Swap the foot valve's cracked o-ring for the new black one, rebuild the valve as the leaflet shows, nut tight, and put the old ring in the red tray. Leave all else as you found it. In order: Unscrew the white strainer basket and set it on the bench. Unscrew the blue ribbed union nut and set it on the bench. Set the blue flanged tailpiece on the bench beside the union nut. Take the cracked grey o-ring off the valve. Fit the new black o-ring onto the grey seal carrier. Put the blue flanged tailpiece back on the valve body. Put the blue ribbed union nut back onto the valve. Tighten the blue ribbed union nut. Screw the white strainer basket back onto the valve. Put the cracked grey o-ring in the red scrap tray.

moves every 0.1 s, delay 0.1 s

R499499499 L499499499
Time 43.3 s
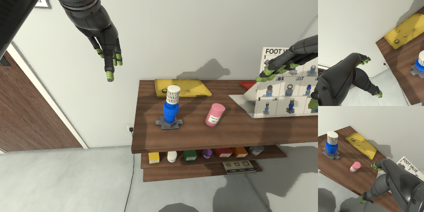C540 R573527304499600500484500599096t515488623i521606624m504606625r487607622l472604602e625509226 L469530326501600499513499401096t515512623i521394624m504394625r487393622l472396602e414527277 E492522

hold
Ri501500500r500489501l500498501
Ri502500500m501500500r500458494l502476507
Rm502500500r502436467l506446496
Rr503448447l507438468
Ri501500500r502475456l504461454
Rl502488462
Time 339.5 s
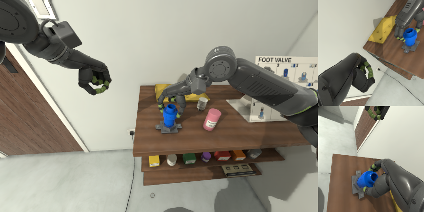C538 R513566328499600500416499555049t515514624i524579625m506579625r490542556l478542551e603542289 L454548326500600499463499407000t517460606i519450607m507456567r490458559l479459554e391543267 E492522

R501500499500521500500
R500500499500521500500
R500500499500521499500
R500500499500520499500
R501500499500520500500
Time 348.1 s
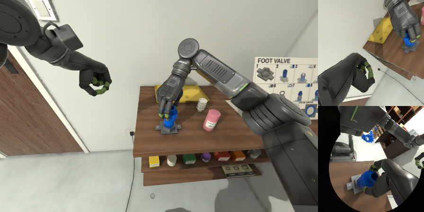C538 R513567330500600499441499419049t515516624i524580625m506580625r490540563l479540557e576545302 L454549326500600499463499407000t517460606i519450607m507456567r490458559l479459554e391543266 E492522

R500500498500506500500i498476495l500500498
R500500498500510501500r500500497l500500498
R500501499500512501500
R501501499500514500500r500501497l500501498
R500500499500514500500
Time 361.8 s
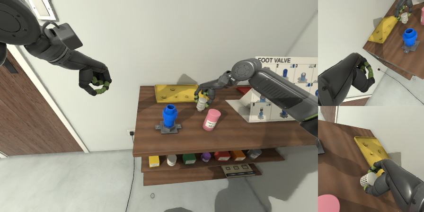C538 R557576361499600500438499578038t515518625i524571626m506571626r490540566l478539560e614550281 L454549326500600499463499407000t517460606i519450607m507456567r490458559l479459554e391543267 E492522

Rt501513498i499495499m500495498r500500499l501500499
Rt502525494i499492497m500491496r500500497l501500497
Rt502531491i498487496m499487495
Rt502529492r500500497
R500497498i498485496m499485495r500500497l500500498
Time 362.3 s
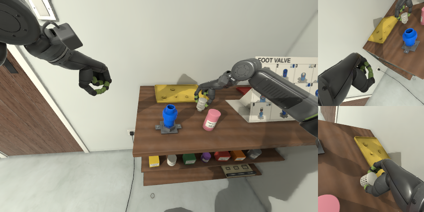C538 R557576361499600500438499578034t515521624i524570625m506570625r490540563l479539557e614550281 L454549326500600499463499407000t517460606i519450607m507456567r490458559l479459554e391543267 E492522

R499492498m500485495l500500498e498494501
R499486499r500500497l500500498
R499481499t502529491m500486495r500500497l501501498
R499480498
R498478499r500501497l500501498
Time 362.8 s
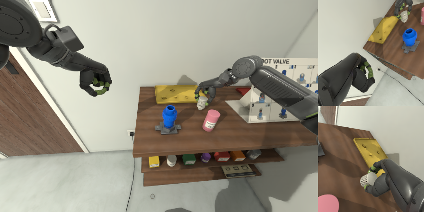C538 R557572361499600500438499578034t515521624i524569625m506570625r490540559l479540554e613548282 L454550326500600499463499407000t517460606i519450607m507456567r490458559l479459554e391544267 E492522

R497476499
R495473497500499500500
R493470496500497500500r499501499l500501499
R489470495500496499500
R486472494500496499500
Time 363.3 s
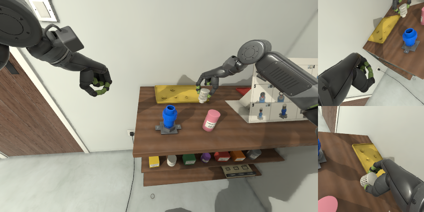C538 R555559360499600500436499577034t515521624i524569625m506570625r490541557l478541552e609543285 L454550326500600499463499407000t517460606i519450607m507456567r490458559l479459554e391543267 E492522

R485476492500495500500r500502499l500501499
R485479491500495500500e493489504
R484482489501495500500 Le501501501
R481485488500494500500e493493504
R477482484501493501500 Le500495497
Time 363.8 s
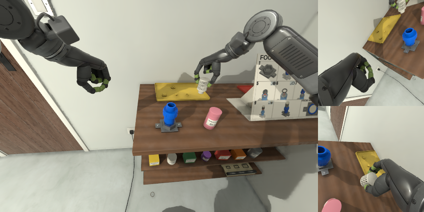C539 R548547355499600500430499571034t515521624i524569625m506570625r490543556l478542551e606534284 L454548325500600499463499407000t517460606i519450607m507456567r490458559l479459554e391542266 E492522

R476493482499493500500e491502507
R473487480500493500500
R473495478499493500500
R472493479500492500500
R473492479500492500500
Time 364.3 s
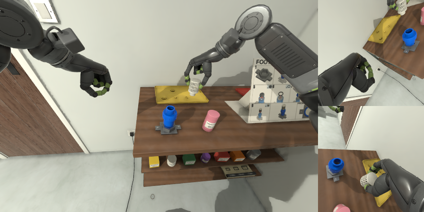C538 R535544348499600500421499562034t515521624i524569625m506570625r490543556l478542551e602536289 L454550326500600499463499407000t517460606i519450607m507456567r490458559l479459554e391544267 E492522

R475493479500492500500
R478495480500493500500
R479498482500493500500e494497503
R480500483500492500500
R481503484500492500500
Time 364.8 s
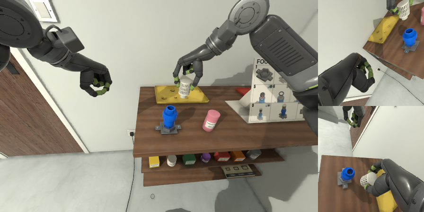C538 R523542338499600500414499551034t515521624i524569625m506570625r490543556l478542551e599534290 L454550326500600499463499407000t517460606i519450607m507456567r490458559l479459554e391544267 E492522

R482504483500493500500
R483505484500494501500
R485505486500494501500
R487505488499494500500
R489504490499495500500
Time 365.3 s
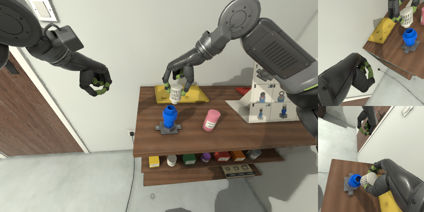C538 R515545331499600500408499540034t515521624i524569625m506570625r490543556l478542551e597535292 L454549326500600499463499407000t517460606i519450607m507456567r490458559l479459554e391544267 E492522

R493502493500497500500
hold
hold
hold
hold
hold
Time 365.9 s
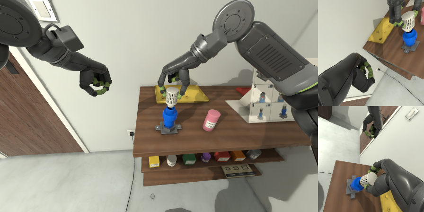C538 R513546329499600500407499537034t515521624i524569625m506570625r490543556l478542551e596536292 L454549326500600499463499407000t517460606i519450607m507456567r490458559l479459554e391543267 E492522

R501500500
hold
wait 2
R501499498
hold
R500500498
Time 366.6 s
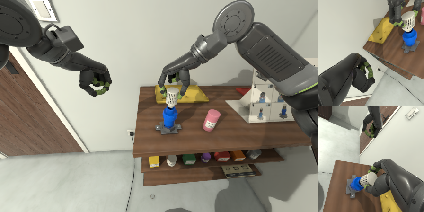C538 R513546329499600500407499537034t515521624i524569625m506570625r490543556l478542551e596536292 L454549326500600499463499407000t517460606i519450607m507456567r490458559l479459554e391543267 E492522

hold
R500500498
R500500498
hold
Rt501529491m500486495
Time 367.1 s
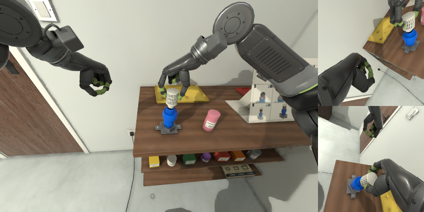C538 R513547329499600500407499537034t515521624i524569625m506570625r490543556l478542551e597536292 L454549326500600499463499407000t517460606i519450607m507456567r490458559l479459554e391543267 E492522

hold
hold
R500499498
hold
R500500498
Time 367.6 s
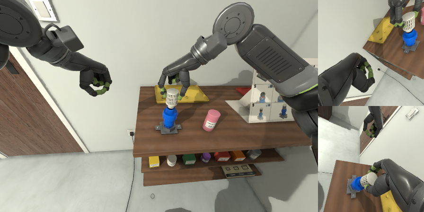C538 R513547328499600500407499537034t514521624i524569625m506570625r490543556l478542551e597536292 L454549326500600499463499407000t517460606i519450607m507456567r490458559l479459554e391543267 E492522

R500500498
R500501498
R500501498
R500501499
R500501499
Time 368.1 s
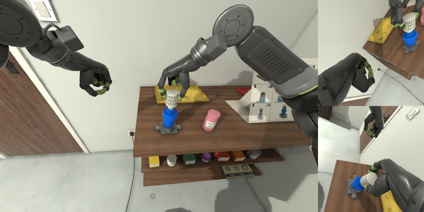C538 R513548328499600500407499537034t514521624i524569625m506570625r490543556l478542551e597537292 L454549326500600499463499407000t517460606i519450607m507456567r490458559l479459554e391543267 E492522

R500502499
R500502499
R500502499
R500501499
R500502499
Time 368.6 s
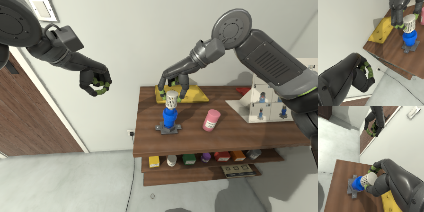C538 R513549328499600500407499537034t514521624i524569625m506570625r490543556l478542551e597537292 L454549326500600499463499407000t517460606i519450607m507456567r490458559l479459554e391543267 E492522

R500502499
R500502499
R500501499t503529492
R500501499
R500501499
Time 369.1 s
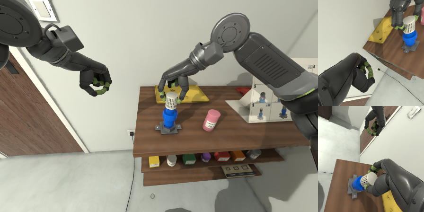C538 R513551328499600500407499537034t514521624i524569625m506570625r490543556l478542551e598538292 L454549326500600499463499407000t517460606i519450607m507456567r490458559l479459554e391543267 E492522

R500502499
R500502499
R500501499
R500500499
R500501499e501498499
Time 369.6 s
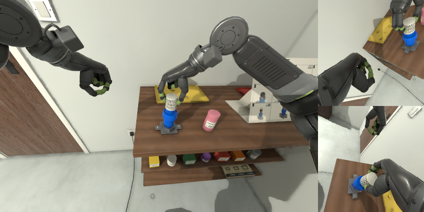C538 R513552328499600500407499537034t514521624i524569625m506570625r490543556l478542551e598539292 L454549326500600499463499407000t517460606i519450607m507456567r490458559l479459554e391543267 E492522

R500502499
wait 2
Rt503522494i499489497m500489496
Rt501508499i500496499m500496499
Rt500499500i500501500m500501500
Rt500499500i500502500
Rt500499500i500502500m500502500
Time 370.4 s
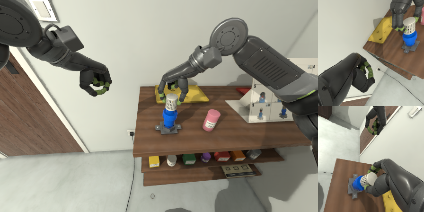C538 R513552328499600500407499537037t514518624i524570625m506571625r490543556l478542551e598538292 L454549326500600499463499407000t517460606i519450607m507456567r490458559l479459554e391544267 E492522

Rt500499500i500502500m500502500
Rt500496500i500505500m500506500r500499501l500499501
Rt501490500i500511500m500511500r500499502l501498504
Rt501490500i500512500m500512500r500498506l500499503
Rt501494500r500499504l501498505
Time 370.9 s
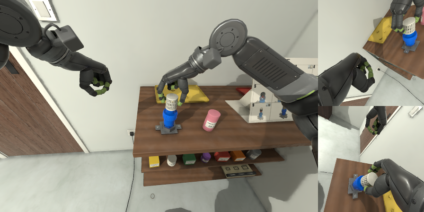C538 R513553328499600500407499537052t515512625i524579625m506580625r490542557l478541553e598538292 L454549326500600499463499407000t517460606i519450607m507456567r490458559l479459554e391543267 E492522

R500499499t500498500r500499507l500500503
Rr500499505l500500503
Rr500499503l500500502
Rr500500502
hold
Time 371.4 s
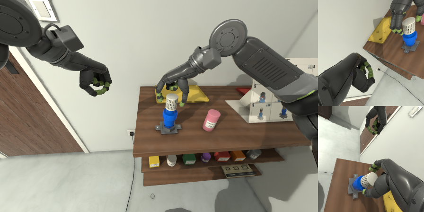C538 R513553328499600500407499537062t515508624i524585625m506586625r490540566l478540558e598538292 L454549326500600499463499407000t517460606i519450607m507456567r490458559l479459554e391543267 E492522

Rl500500501
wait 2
R500491499l501499501
R500482499
R500475498
R501474497
R506474494500503500500
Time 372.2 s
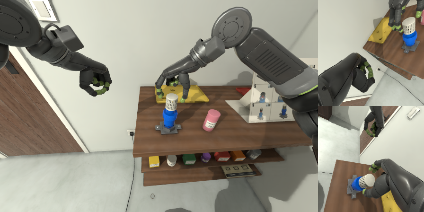C538 R513546328499600500407499537062t515508624i524585625m506586625r490540566l479539560e596535292 L454549326500600499463499407000t517460606i519450607m507456567r490458559l479459554e391543267 E492522

R512475489500506500500
R521478482500510500500
R528481476500513500500
R530485474500515500500e526492478
R529487475500514500500
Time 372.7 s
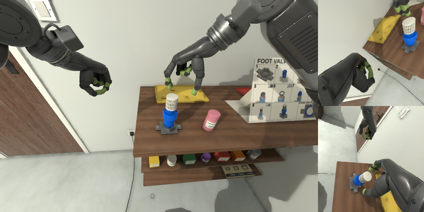C538 R522535321499600500414499551062t515508624i524585625m506586625r490540566l479539560e604530285 L454549326500600499463499407000t517460606i519450607m507456567r490458559l479459554e391543267 E492522

R526489478500514500500
R525489478500514500500
R525491476500514499500
R527493472500514499500
R527495470499514500500
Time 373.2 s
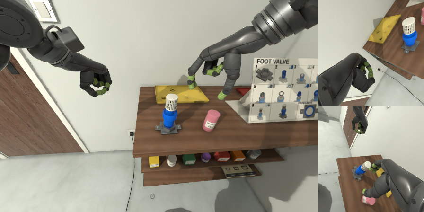C538 R535531309499600501429499570062t515508624i524585625m506586625r490540566l479539560e615529275 L454550326500600499463499407000t517460606i519450607m507456567r490458559l479459554e391544267 E492522

R527496471499514500500
R527497474500514499500
R527498476500513499500
R525499477500512500500
R523499479499511500500
